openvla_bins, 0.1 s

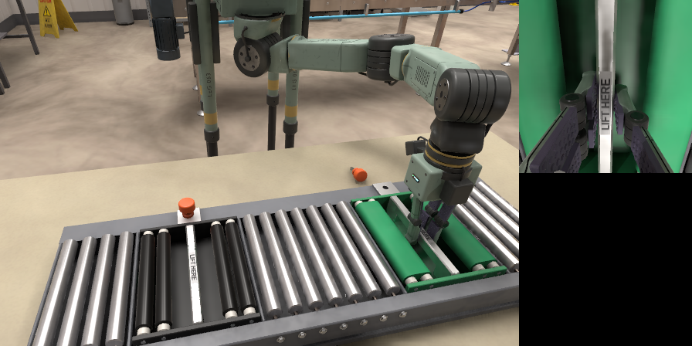R 271 100 610, 0 81 58, -98 12 -18, 13. Base. Camera 1307, 1 -81 -58

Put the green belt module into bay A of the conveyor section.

128 130 129 128 128 128 74 128 128 128
